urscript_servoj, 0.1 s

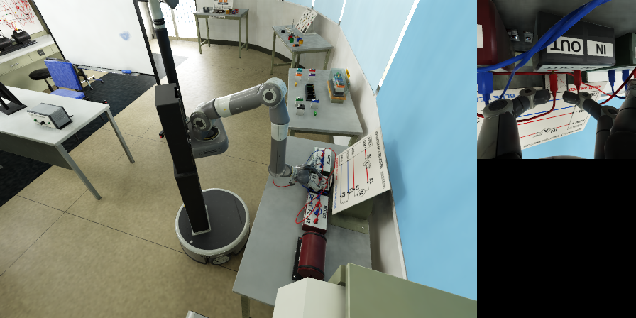R joints 31 56 -11 119 -6 -80 -50, 622 -332 98, 91 -20 -38, 25 96 10, 20, tips 0 -23 159, 30 125 157, 0 21 160, -30 125 156. Torso joints 813. Base. Camera -4 -1008 1062, 16 70 -70, 97 -25 -3
servoj([0.5382, 0.9743, -0.1963, 2.0856, -0.1061, -1.3927, -0.8675])
rq_move(221)
set_thumb([0.000, -0.023, 0.159])
set_index([0.030, 0.125, 0.157])
set_middle([0.000, 0.021, 0.160])
set_ring([-0.030, 0.125, 0.156])
set_torso([0.813])
set_base([0.000, 0.000, 0.0000])

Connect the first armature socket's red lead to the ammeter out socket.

servoj([0.5353, 0.9671, -0.1989, 2.0840, -0.1116, -1.3839, -0.8647])
rq_move(226)
set_thumb([0.000, -0.021, 0.158])
set_index([0.030, 0.125, 0.156])
set_middle([0.000, 0.019, 0.160])
set_ring([-0.030, 0.126, 0.156])
